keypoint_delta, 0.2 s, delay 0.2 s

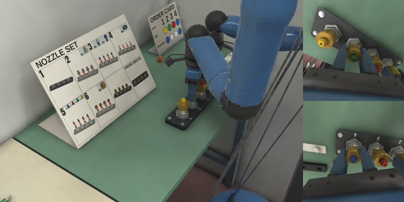R 222 746 1096, 1 100 0, -26 0 -97, 33. L 148 745 989, 1 100 0, 23 0 97, 33. Base. Camera 812, 0 62 79, 100 -1 0

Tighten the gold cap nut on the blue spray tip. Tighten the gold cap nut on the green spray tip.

R499500501515501479484500518 L500500501516501482482500518 B500500500
